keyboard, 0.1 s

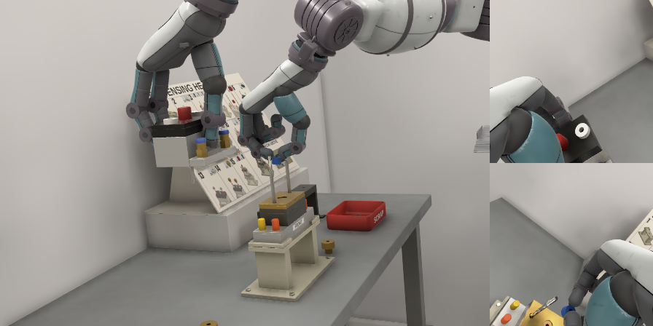R 33 188 1022, 5 100 8, -88 0 47, 1, tips 24 41 134, 27 70 136, 9 55 81. L -88 98 789, 0 100 1, 89 1 -46, 44, tips 21 -25 153, 29 -89 154, 6 -90 154. Camera 404, -2 18 98, 99 11 0

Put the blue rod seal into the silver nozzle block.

R> f10 x1 L> x15
